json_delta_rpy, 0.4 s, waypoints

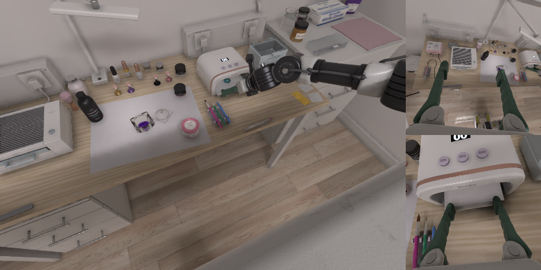R 744 -426 27, 65 0 -76, 0 -100 0, 99. L 542 404 496, 71 -17 -68, -15 -98 8, 124. Camera 194 -28 648, 51 -22 -83, -40 -92 0

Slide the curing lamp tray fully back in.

{"right": {"position": {"x": 13.4, "y": 0.7, "z": 0.0}, "rotation": {"roll": 0.0, "pitch": -0.4, "yaw": -0.3}, "grip": 0.72}, "left": {"position": {"x": 0.0, "y": -0.3, "z": 0.2}}}
